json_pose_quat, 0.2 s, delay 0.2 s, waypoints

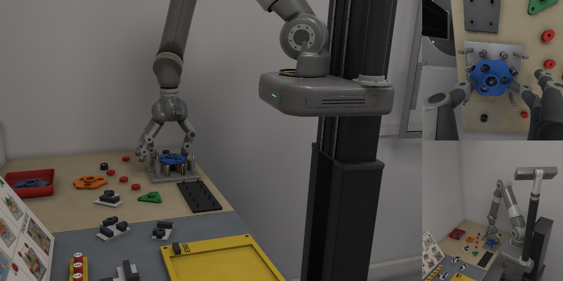R 421 -156 75, -1 0 -100, 99 15 -1, 72, tips 0 -48 176, 30 95 176, 0 47 178, -30 97 176. Base. Camera 500 1081 467, -16 -95 -28, -99 16 2
{"arm": {"position": [0.421, -0.156, 0.075], "rotation": [0.002, -0.650, -0.760, 0.002], "gripper": 0.072, "thumb": [0.000, -0.048, 0.176], "index": [0.030, 0.095, 0.176], "middle": [0.000, 0.047, 0.178], "ring": [-0.030, 0.097, 0.176]}, "base": [0.000, 0.000, 0.000]}

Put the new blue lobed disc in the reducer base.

{"arm": {"position": [0.421, -0.156, 0.064], "gripper": 0.057, "thumb": [0.000, -0.037, 0.174], "middle": [0.000, 0.030, 0.175]}}
